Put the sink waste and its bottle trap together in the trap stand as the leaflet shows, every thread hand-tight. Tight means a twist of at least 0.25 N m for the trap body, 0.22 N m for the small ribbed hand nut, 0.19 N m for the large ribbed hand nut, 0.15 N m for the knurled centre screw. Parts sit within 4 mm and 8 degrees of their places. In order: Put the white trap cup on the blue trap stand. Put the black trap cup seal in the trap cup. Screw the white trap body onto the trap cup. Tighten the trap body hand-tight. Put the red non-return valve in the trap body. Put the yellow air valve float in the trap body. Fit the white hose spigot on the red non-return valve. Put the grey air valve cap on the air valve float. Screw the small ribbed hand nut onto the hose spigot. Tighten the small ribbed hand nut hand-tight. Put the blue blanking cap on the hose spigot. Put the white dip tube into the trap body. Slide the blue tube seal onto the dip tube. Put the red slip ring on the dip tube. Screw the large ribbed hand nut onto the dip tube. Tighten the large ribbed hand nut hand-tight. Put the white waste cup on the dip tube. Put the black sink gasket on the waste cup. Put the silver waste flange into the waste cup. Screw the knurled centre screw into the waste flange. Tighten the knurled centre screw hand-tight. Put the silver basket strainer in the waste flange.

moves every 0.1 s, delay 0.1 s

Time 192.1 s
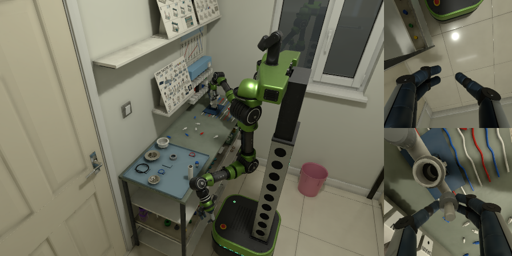C534 R549763760499600494561496421026t500478645i512522646m488521646e595732675 L523805474500600500568500426026t500522646i512479646m488479646e585752531

R501499499500495500500t500499500i500502500m500501500
R500499498501490500500t500498500i500503500m500503500
R499499498503472501500t500498500
R498499497506452501500
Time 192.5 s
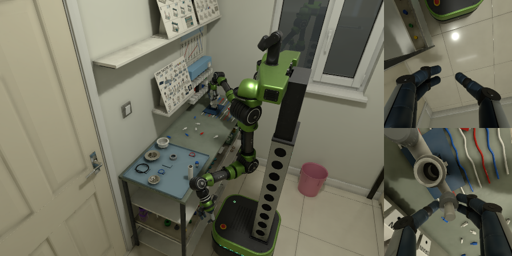C534 R549763760499600494565496424031t500476645i512524646m488523646e596732675 L523805474500600500568500426026t500522646i512479646m488479646e585752531

R498499497506436502500t500499500m500501500
R498498498504428502500t500499500m500502500
R499498498502425502500
R499498499500428502500m500501500
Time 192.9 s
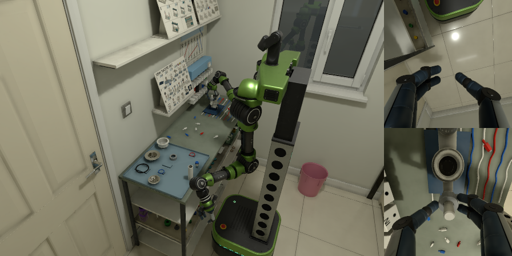C534 R549764760501600499596498473034t500474645i512525646m488524646e597730678 L523805474500600500568500426026t500522646i512479646m488479646e585752531

R499498499500447503500
R499497499499469502500
hold
hold
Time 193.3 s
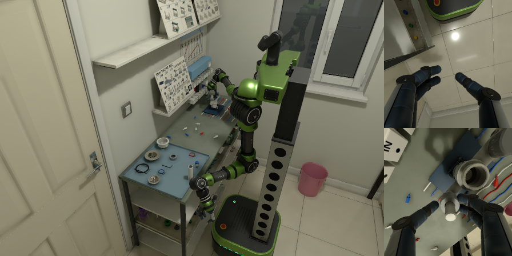C534 R549764760500600500594500535035t500474645i512526646m488526646e595722686 L523805474500600500568499426026t500522646i512479646m488479646e585752531

hold
hold
R500499498500501500500t500503501i500501501m500497501
R500499498500503500500t500504501m500496501
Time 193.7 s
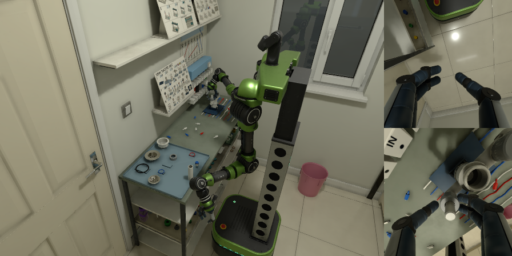C534 R549763760500600499592500539035t500474645i512526646m488526646e595721687 L523805474500600500568500426026t500522646i512479646m488479646e585752531

R500499498500504500500t500504500
R501499499500508500500t500501500i500499500m500499500
R501499500501527500500t500506498i500495499m500496498
R501499500501548500500t500511496i500490498m500491497
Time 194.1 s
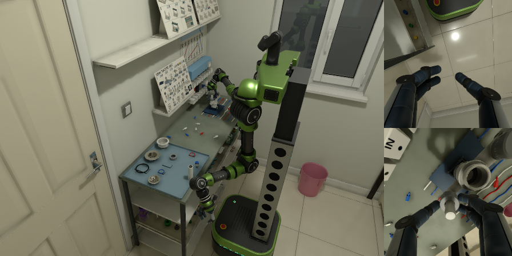C534 R549763760500600499594500533031t500477646i512527647m488524647e595721686 L523805474500600500568500426026t500522646i512479646m488479646e585752531

R500499500501565500500t500509497i500492498m500493498
R500499499501572500500t500510497i500492498m500492498
R500499500501575501500t500511496i500490497m500491497
R500499500501572501500t500513495i500489497m500489497
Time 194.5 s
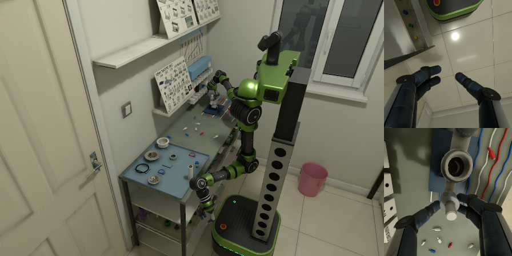C534 R549763760501600499597499478027t500479645i512525646m488522646e597729679 L523805474500600500568500426026t500522646i512479646m488479646e585752531

R499498501502554501500t500515494i500487496m500487496
R499498500t500517493i500485495m500486495
Ri500484495m500485495
Rt500517493
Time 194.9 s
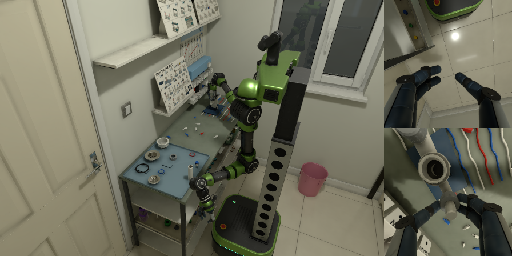C534 R549764760500600500564500423026t500480644i512524646m488522646e596734673 L523805474500600500568499426026t500522646i512479646m488479646e585752531

hold
hold
R500498499500499500500t500513495i500488496m500489496
R500498498500497500500t500504499i500496499m500496499
R501498499500495500500t500499500i500501500m500501500
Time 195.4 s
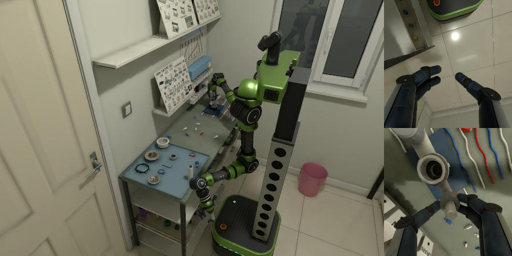C534 R549764760500600500562500422026t500480644i512524646m488522646e595734672 L523805474500600500568500426026t500522646i512479646m488479646e585752531

R501498498500490500500t500498500i500502500m500502500
R501499498500473500500t500498500i500503500m500503500
R501499498500452500500
R500499498500436500500m500502500
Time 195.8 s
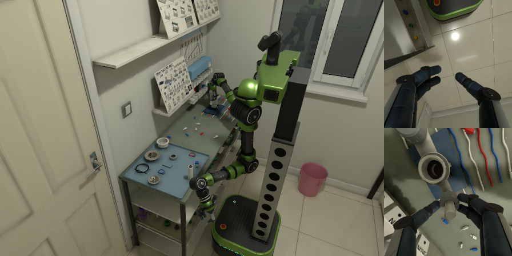C534 R549763760500600500571500429031t500477645i512527646m488524646e596733673 L523805474500600500568500426026t500522646i512479646m488479646e585752531

R500499499500428501500i500499500
R500498499500425502500
R500498499499428502500t500498500m500501500
R499497498499447502500t500497500
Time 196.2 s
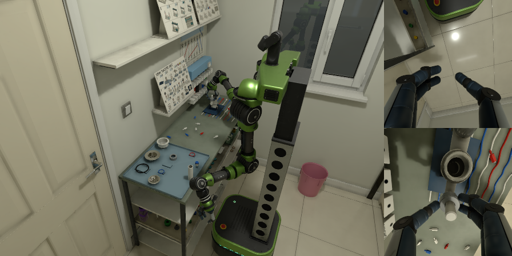C534 R549764760502600500600498493033t500476645i512527646m488525646e597728680 L523805474500600500568500426026t500522646i512479646m488479646e585752531

R499497498499469502500
hold
hold
hold
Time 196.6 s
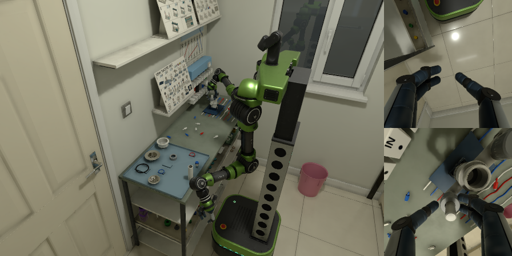C534 R549764760500600500592500538036t500474645i512527646m488526646e595721687 L523805474500600500568500426026t500522646i512479646m488479646e585752531

hold
R501499499500502500500t500503501i500496500m500496500
R500499499500503500500i500495500
R500499499500504500500t500504500m500495500
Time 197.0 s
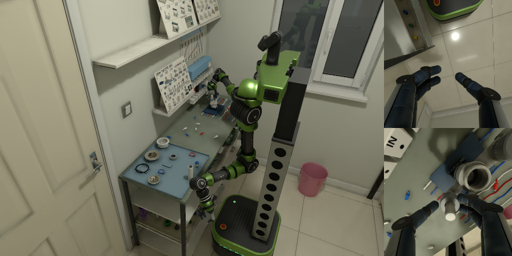C534 R549763760500600499592501539034t500475645i512525647m488525646e595721687 L523805474500600500568500426026t500522646i512479646m488479646e585752531

R500499499500508500500t500505500i500499500m500495500
R500499499501527500500t500504499i500497499m500497499
R500499499501548499500t500512496i500490497m500492497
R500499500500564500500t500519492i500484495m500485495
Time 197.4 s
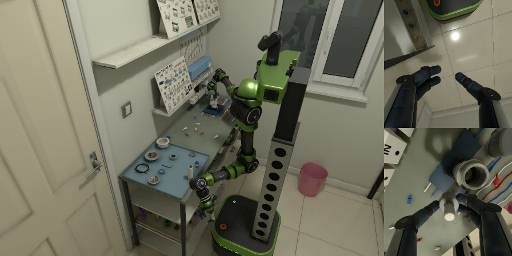C534 R549764760500600500597500523029t500477646i512524647m488523647e596722686 L523805474500600500568500426026t500522646i512479646m488479646e585752531

R500499500500572500500t500520492i500483495m500485495
R500499500501576501500i500482494m500484495
R500499500502573501500
R500498500502554501500
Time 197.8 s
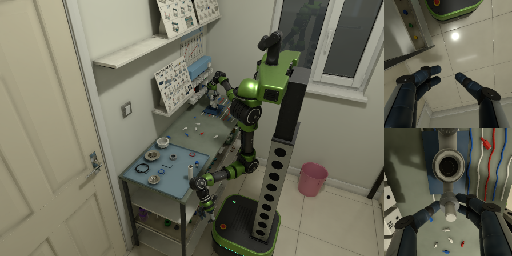C534 R549764760501600498586499449026t500479644i512523646m488522646e597731677 L523805474500600500568500426026t500522646i512479646m488479646e585752531

R500498500502531501500
hold
R500498499
hold
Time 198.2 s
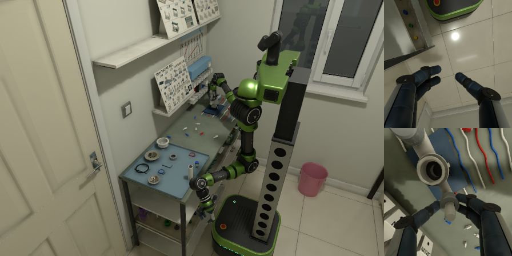C534 R549764761499600500563500422026t500479644i512523646m488522646e596734672 L523805474500600500568499426026t500522646i512479646m488479646e585752531

hold
R500498498500499500500t500514495i500487496m500488496
R500498498500497500500t500505499i500495499m500496499
R500498499500495500500t500499500i500501500m500501500
R501498499500490500500t500498500i500502500m500502500
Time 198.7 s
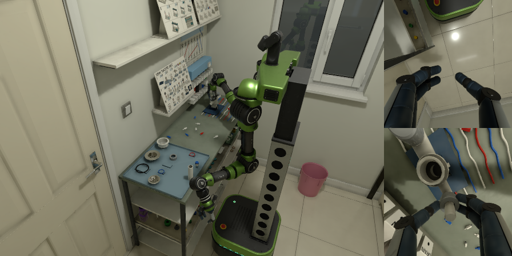C534 R549764760499600500563500422027t500479645i512523646m488522646e596734672 L523805474500600500568500426026t500522646i512479646m488479646e585752531

R501499498500472499500t500497500i500503500m500503500
R501499498500452499500
R500499498500436500500i500502500m500502500
R500499499500429501500i500501500
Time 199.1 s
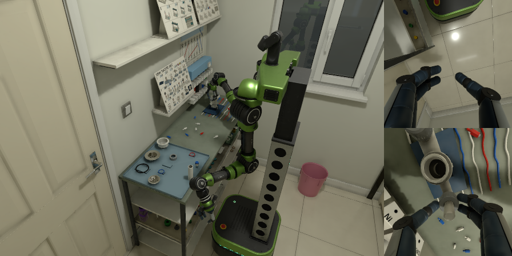C534 R549764760501600500580499440033t500475645i512526647m488525646e596733674 L523805474500600500568500426026t500522646i512479646m488479646e585752531

R500498499500425502500t500499500m500501500
R500498499500428502500t500498500m500501500
R500497498499447502500
R499497498499469502500
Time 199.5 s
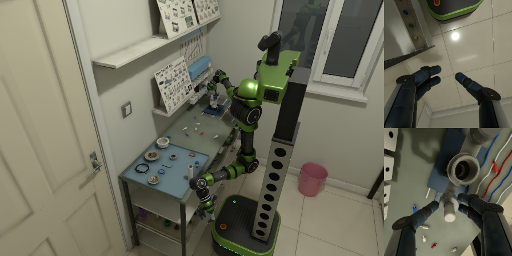C534 R549764760501600500599498513035t500474645i512527647m488526646e596725683 L523805474500600500568500426026t500522646i512479646m488479646e585752531

hold
hold
hold
hold
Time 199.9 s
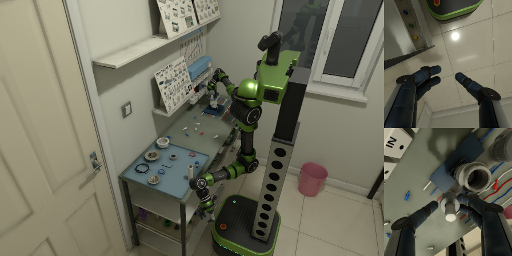C534 R549764760500600500592500539037t500473645i512527647m488526646e595721687 L523805474500600500568500426026t500522646i512479646m488479646e585752531

R501499499500501500500t500503500i500496500m500496500
R501499499500503500500t500504500i500495500
R501499499500504500500i500495500m500496500
R500499499500508500500t500504501i500499500m500495500
R500499499501527500500t500503499i500497499m500497499
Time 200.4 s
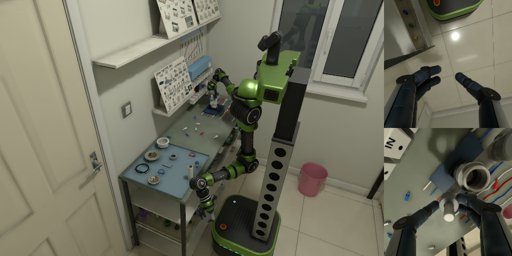C534 R549764760500600499593500537031t500476645i512524647m488524646e595721687 L523805474500600500568500426026t500522646i512479646m488479646e585752531

R500499499500548499500t500511496i500491497m500492497
R500499500500565500500t500518492i500484495m500486495
R500499500501572500500t500519492i500483494m500485495
R500499500501575501500m500485495
